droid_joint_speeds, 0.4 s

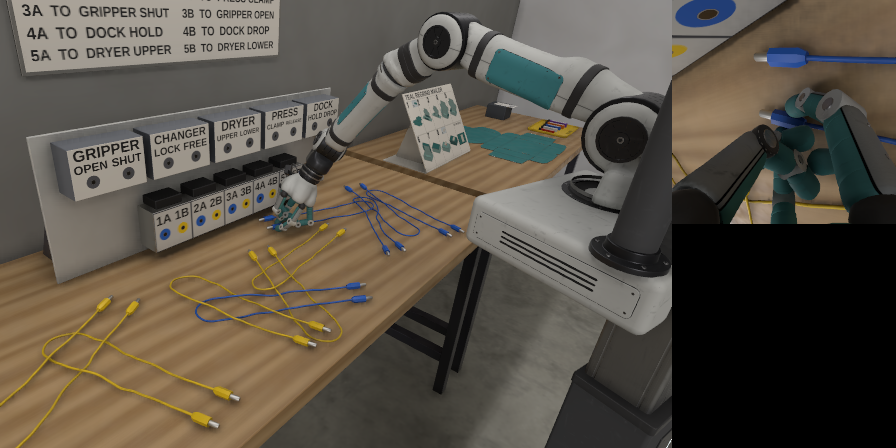R joints -11 69 71 -130 -32 -60, 736 238 17, 20 45 -87, -83 -39 -40, 32, tips 0 29 99, 15 -5 146, 16 22 108, -10 13 146, 14 5 119. Torso joints 784. Base. Camera -252 791 593, 71 -54 -45, -57 -82 9

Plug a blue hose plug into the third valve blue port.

[0.00, 0.00, 0.00, 0.00, 0.00, 0.00, 0.90, 0.000, 0.000, 0.000, -0.041, 0.014, -0.021, 0.000, 0.000, 0.000, 0.025, -0.032, -0.017, 0.000, 0.000, 0.000, 0.000, 0.000, 0.000, 0.000]
